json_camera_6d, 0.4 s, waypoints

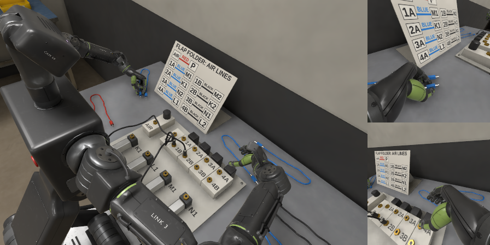R 192 122 834, -56 18 81, 64 -52 56, 60, tips 15 10 125, 21 84 125, 4 85 125, -12 85 122, -28 87 110. L -241 -165 1299, 9 99 10, -98 10 -19, 1, tips 16 -35 124, 16 -58 125, 6 -44 69, -10 -40 61, -21 -40 55. Base. Camera 826, 6 -70 -71
{"right": {"position": [0.192, 0.122, 0.834], "rotation": [-0.524, -0.833, -0.179, 0.644, -0.525, 0.557], "gripper": 0.060, "thumb": [0.015, 0.010, 0.125], "index": [0.021, 0.084, 0.125], "middle": [0.004, 0.085, 0.125], "ring": [-0.012, 0.085, 0.122], "little": [-0.028, 0.087, 0.110]}, "left": {"position": [-0.241, -0.165, 1.299], "rotation": [0.195, 0.081, -0.978, -0.977, 0.104, -0.186], "gripper": 0.001, "thumb": [0.016, -0.035, 0.124], "index": [0.016, -0.058, 0.125], "middle": [0.006, -0.044, 0.069], "ring": [-0.010, -0.040, 0.061], "little": [-0.021, -0.040, 0.055]}, "base": [0.000, 0.000, 0.000]}

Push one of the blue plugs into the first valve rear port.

{"right": {"position": [0.192, 0.122, 0.834], "rotation": [-0.524, -0.833, -0.180, 0.644, -0.525, 0.557], "gripper": 0.060, "thumb": [0.015, 0.010, 0.125], "index": [0.021, 0.084, 0.125], "middle": [0.004, 0.085, 0.125], "ring": [-0.012, 0.085, 0.122], "little": [-0.028, 0.087, 0.110]}, "left": {"position": [-0.241, -0.167, 1.297], "rotation": [0.194, 0.081, -0.978, -0.977, 0.104, -0.186], "gripper": 0.000, "thumb": [0.016, -0.049, 0.119], "index": [0.018, -0.045, 0.120], "middle": [0.006, -0.044, 0.064], "ring": [-0.010, -0.041, 0.057], "little": [-0.021, -0.041, 0.051]}, "base": [0.000, 0.000, 0.000]}
